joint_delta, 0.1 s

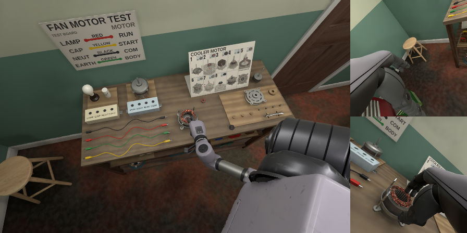R joints -31 4 88 -81 -41 110, 298 -378 107, 30 -33 -90, 61 -65 44, 44, tips 15 17 125, 23 76 126, 5 77 125, -11 40 66, -27 38 59. L joints -52 49 123 -4 -37 58, 265 414 197, 0 0 -100, -99 -14 0, 96, tips 15 12 123, 26 -105 124, 5 -106 125, -16 -106 122, -40 -102 103. Torso joints 662. Base. Head -57 65. Camera 193 -51 953, 23 -35 -91, -84 -54 0

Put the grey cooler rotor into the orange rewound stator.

R498504501502499501501t500500500i500500500m500500500r500500500l500500500 L502490502504497488500t500500500i500500500m500500500 B495493500
